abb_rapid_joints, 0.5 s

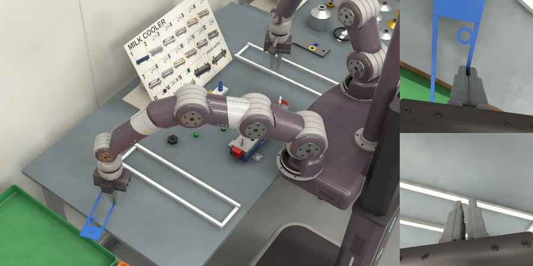R joints 15 29 28 99 0 24 48, 419 -283 62, 0 0 -100, 89 45 0, 11. L joints 38 62 2 66 0 49 73, 476 516 62, 0 0 -100, -93 -37 0, 5. Torso joints 750. Base. Camera -337 1187 1445, 41 -55 -73, -80 -60 0
T_ROB_R: MoveAbsJ [15.1,28.8,28.1,99.3,0.1,23.6,48.3], vmax, fine, tool0;
T_ROB_R: g_MoveTo 10.8;
T_ROB_L: MoveAbsJ [38.2,61.6,2.4,66.4,0.0,49.4,73.3], vmax, fine, tool0;
T_ROB_L: g_MoveTo 5.0;
Set_torso [749.8];
Set_base [0.0,0.0,0.0];

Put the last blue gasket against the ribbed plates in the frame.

T_ROB_R: MoveAbsJ [27.8,36.7,24.2,88.9,0.1,29.9,10.6], vmax, fine, tool0;
T_ROB_R: g_MoveTo 62.6;
T_ROB_L: MoveAbsJ [29.3,43.3,11.7,90.4,-0.3,34.6,78.5], vmax, fine, tool0;
T_ROB_L: g_MoveTo 4.3;
